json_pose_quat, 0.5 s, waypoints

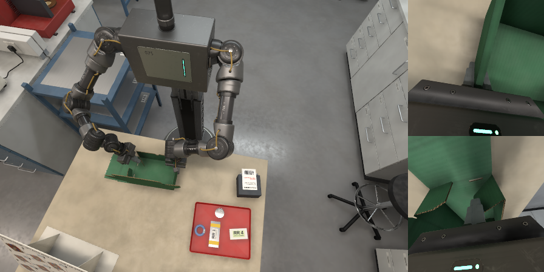R 431 -162 923, 5 41 -91, -100 0 -5, 0. L 436 62 878, 32 1 -95, 4 -100 0, 9. Base. Camera 755 279 2036, -44 -8 -89, -19 98 0
{"right": {"position": [0.431, -0.162, 0.923], "rotation": [0.164, -0.695, 0.688, 0.129], "gripper": 0.000}, "left": {"position": [0.436, 0.062, 0.878], "rotation": [0.001, -0.987, -0.020, -0.162], "gripper": 0.009}, "base": [0.000, 0.000, 0.000]}

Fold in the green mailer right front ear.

{"right": {"position": [0.454, -0.193, 0.960], "rotation": [0.116, -0.706, 0.691, 0.101], "gripper": 0.001}, "left": {"position": [0.436, 0.062, 0.872], "rotation": [0.001, -0.985, -0.022, -0.172], "gripper": 0.005}}
